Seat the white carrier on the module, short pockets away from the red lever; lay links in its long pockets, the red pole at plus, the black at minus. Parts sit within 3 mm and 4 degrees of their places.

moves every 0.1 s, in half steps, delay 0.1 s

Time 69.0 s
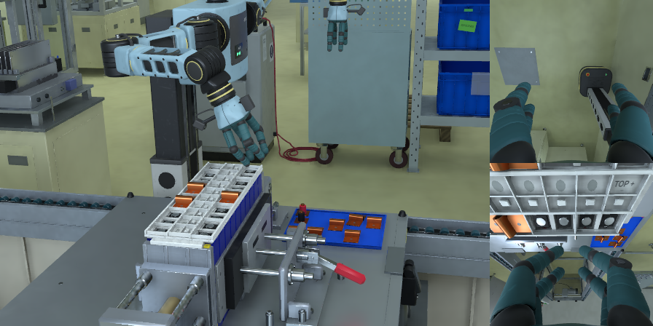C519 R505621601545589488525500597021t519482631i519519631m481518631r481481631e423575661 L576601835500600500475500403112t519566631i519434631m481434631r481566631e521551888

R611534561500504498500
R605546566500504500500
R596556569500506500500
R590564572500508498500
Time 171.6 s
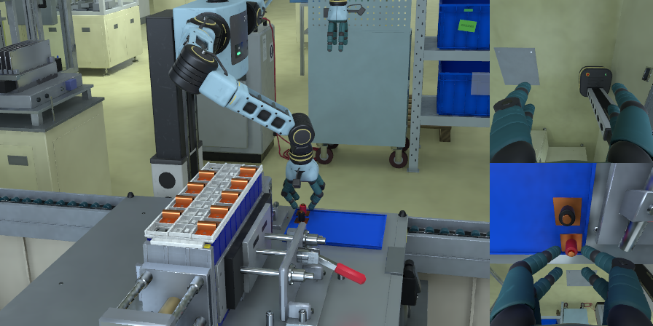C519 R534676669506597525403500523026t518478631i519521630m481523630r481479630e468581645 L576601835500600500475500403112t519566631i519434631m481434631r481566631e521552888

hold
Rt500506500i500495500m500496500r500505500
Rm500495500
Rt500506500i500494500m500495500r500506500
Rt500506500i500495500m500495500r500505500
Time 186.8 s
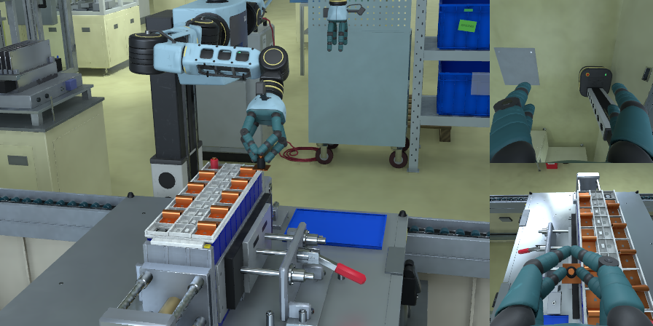C519 R504617590482571432403500525000t518494630i519505631m481514630r481485630e441572650 L576601835500600500475500403112t519566631i519434631m481434631r481566631e521552888

R408498400e468498516
R408498402e474504513
R406498401
R406500401
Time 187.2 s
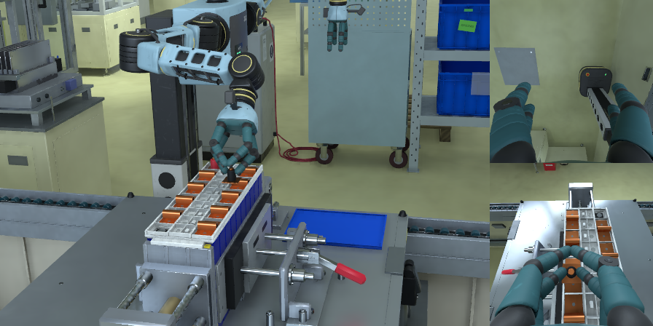C519 R488617572482571432403500525000t518494630i519505631m481514630r481485630e435571653 L576601835500600500475500403112t519566631i519434631m481434631r481566631e521552888

R406500401
R408502402
R410500402
R417500409
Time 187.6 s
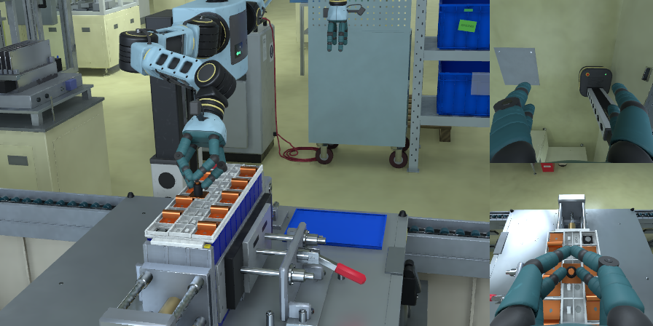C519 R472617554483571432403500525000t518494630i519505631m481514630r481485630e435571652 L576601834500600500475500403112t519566631i519434631m481434631r481566631e522552888

R426500420
R440508436
R454516450
R472522470
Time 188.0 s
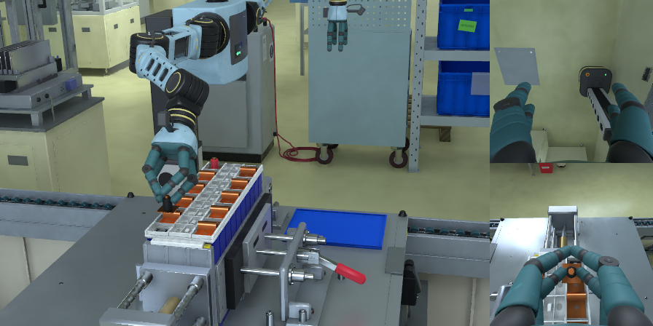C519 R460618540483571432403500525000t518494630i519505631m481514630r481485630e442572649 L576601834500600500475500403112t519566631i519434631m481434631r481566631e522552888

R486524486
R494518497
R498508502
hold
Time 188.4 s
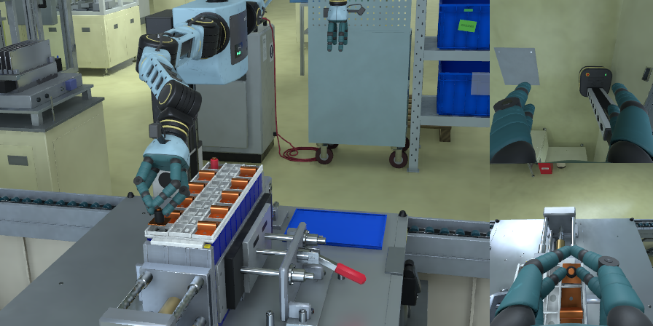C519 R457622536483571432403500525000t518494630i519505631m481514630r481485630e447573648 L576601834500600500475500403112t519566631i519434631m481434631r481566631e522552888

hold
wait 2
R499498504
R501498506
hold
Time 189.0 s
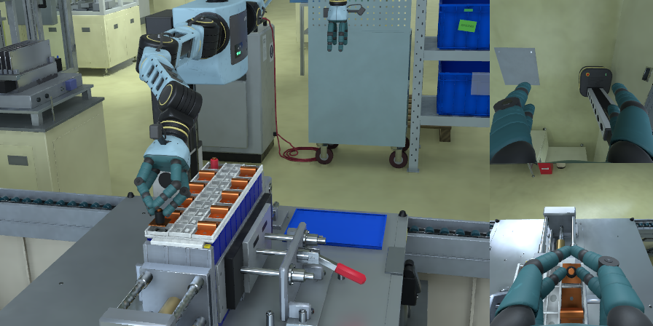C519 R457622536483571431403500525000t518494630i519505631m481514630r481485630e447573648 L576601834500600500475500403112t519566631i519434631m481434631r481566631e522551888

hold
hold
R498500504500496500500
R497506506
R497512506500496500500
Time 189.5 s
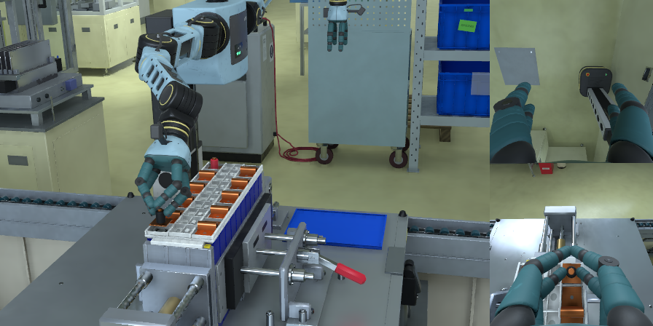C519 R458622537483571431403500524000t518494630i519505631m481514630r481485630e446573648 L576601834500600500475500403112t519566631i519434631m481434631r481566631e522551888

R497516506
R498516504
R499514504
hold
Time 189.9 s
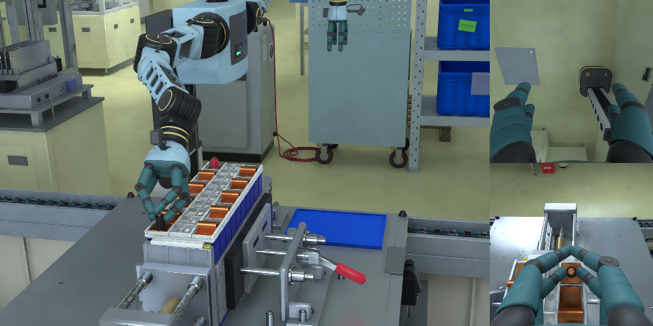C519 R457626537484571431403500523000t518494630i519505631m481514630r481485630e446573648 L576601834500600500475500403112t519566631i519434631m481434631r481566631e522551888

hold
hold
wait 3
R496496501
hold
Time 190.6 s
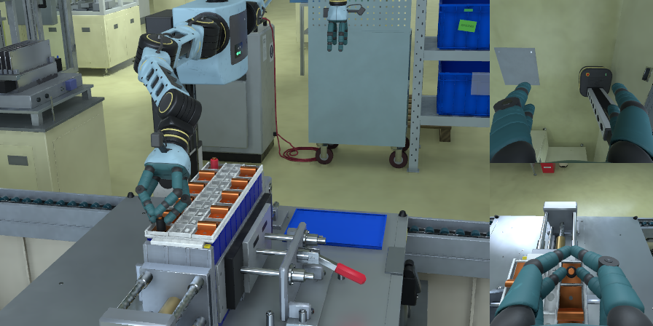C519 R457626537484571431403500523000t518494630i519505631m481514630r481485630e446573648 L576601834500600500475500403112t519566631i519434631m481434631r481566631e522551888

hold
R498496504
hold
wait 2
Rt500507497r500511496
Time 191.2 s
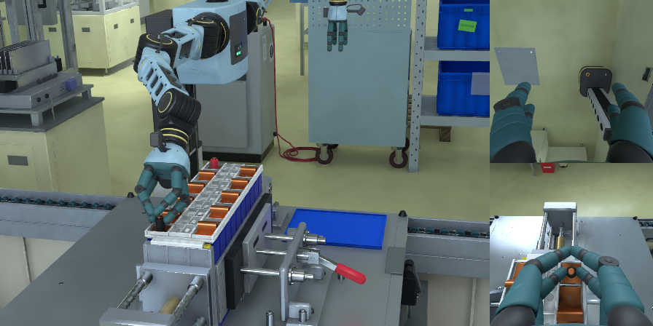C519 R457626537484571431403500523000t518494630i519505631m481514630r481485630e446573648 L576601834500600500475500403112t519566631i519434631m481434631r481566631e522551888

Rt500502498i500494496m500493497r500507497
Rt500491500i500508499m500502499r500498499
Rt500484501i500517501m500508501r500492501
Rt500485501i500517501m500509501r500492501
R498494502r500493501
R498490502m500503500r500497500
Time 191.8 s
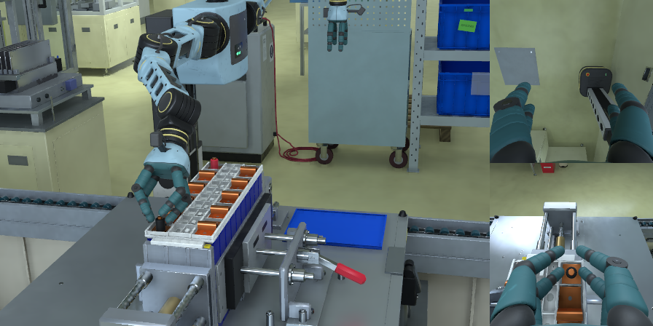C519 R457626537484571431403500523021t518480631i519517631m481520631r481480631e446573648 L576601834500600500475500403112t519566631i519434631m481434631r481566631e522551888

R498482502
R498466504e485500504
R499448508e481500506
R504422519
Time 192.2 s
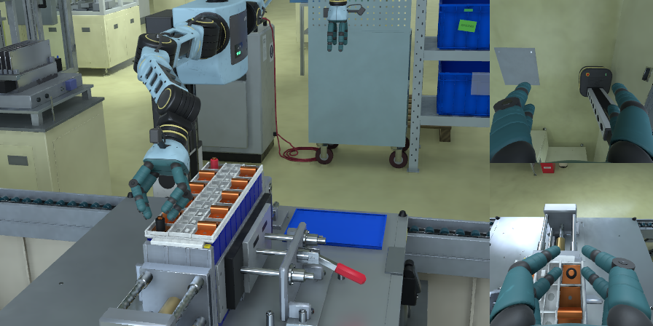C519 R457623537484571431403500523030t518477631i519523631m481523631r481477631e445573648 L576601834500600500475500403112t519566631i519434631m481434631r481566631e522552888

R506402535
R511394554
R514398566
R514418564
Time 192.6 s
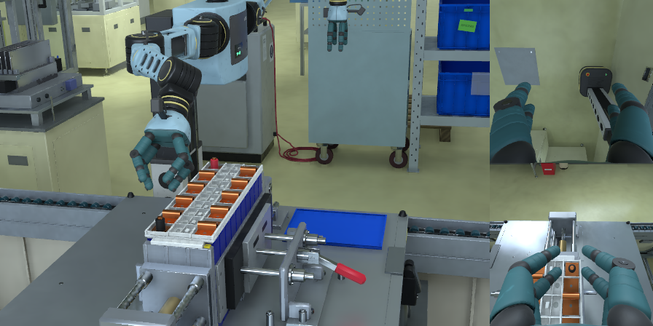C519 R458609542484571431403500522030t518477631i519523631m481523631r481477631e438571651 L576601834500600500475500403112t519566631i519434631m481434631r481566631e522552888

R511440554e465496522
R506466533
R502484514500500500500
hold
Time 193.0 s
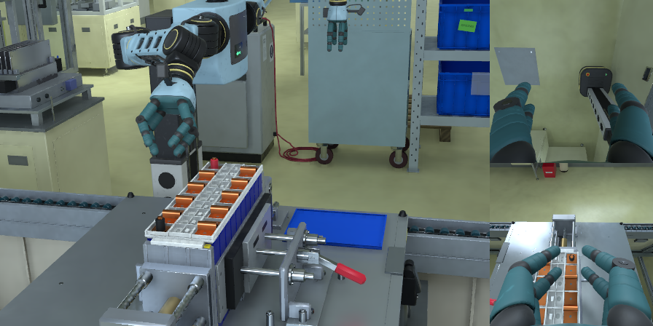C519 R461597551484570431403500522030t518477631i519523631m481523631r481477631e431570655 L576601835500600500475500403112t519566631i519434631m481434631r481566631e522551888

hold
hold
hold
hold
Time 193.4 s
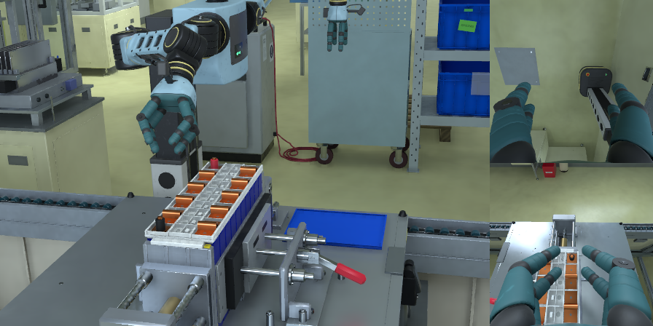C519 R461597551484570431403500522030t518477631i519523631m481523631r481477631e431570655 L576601834500600500475500403112t519566631i519434631m481434631r481566631e522551888

hold
hold
hold
hold
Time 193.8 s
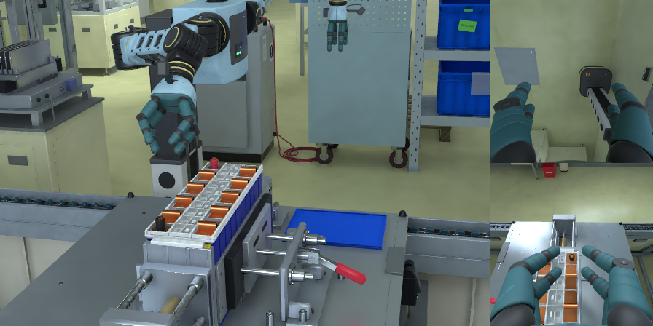C519 R461597552484570431403500522030t518477631i519523631m481523631r481477631e431570655 L576601834500600500475500403112t519566631i519434631m481434631r481566631e522552888

hold
hold
hold
hold
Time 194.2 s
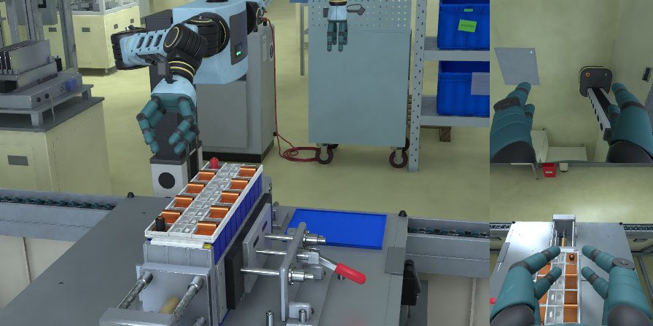C519 R461597552484570431403500522030t518477631i519523631m481523631r481477631e431570655 L576601834500600500475500403112t519566631i519434631m481434631r481566631e522552888

done
